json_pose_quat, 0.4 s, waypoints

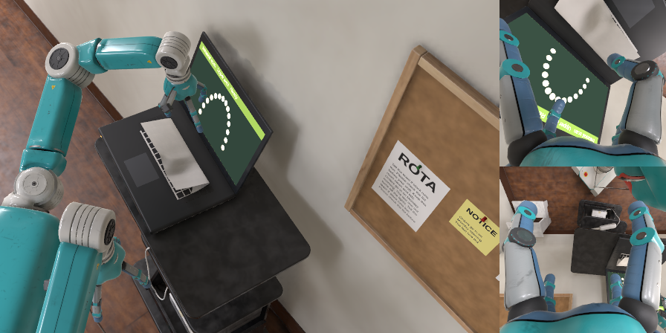R 290 16 1515, 0 0 -100, 0 100 0, 126, tips 0 -73 123, 72 0 123, 0 72 123, -72 0 123. L 338 568 1349, 8 6 -99, -82 -57 -10, 80, tips 0 47 123, 93 0 111, 0 -47 123, -94 0 111. Camera 524 -355 2533, 0 54 -84, 99 10 7
{"right": {"position": [0.290, 0.016, 1.515], "rotation": [0.000, 0.000, -1.000, 0.000], "gripper": 0.126, "thumb": [0.000, -0.073, 0.123], "index": [0.072, 0.000, 0.123], "middle": [0.000, 0.072, 0.123], "ring": [-0.072, 0.000, 0.123]}, "left": {"position": [0.338, 0.568, 1.349], "rotation": [0.045, -0.884, 0.464, -0.024], "gripper": 0.080, "thumb": [0.000, 0.047, 0.123], "index": [0.093, 0.000, 0.111], "middle": [0.000, -0.047, 0.123], "ring": [-0.094, 0.000, 0.111]}}

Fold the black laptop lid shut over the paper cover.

{"left": {"position": [0.398, 0.624, 1.378], "rotation": [0.075, -0.883, 0.461, -0.040], "gripper": 0.079, "index": [0.096, 0.000, 0.109], "middle": [0.000, -0.046, 0.123], "ring": [-0.097, 0.000, 0.108]}}
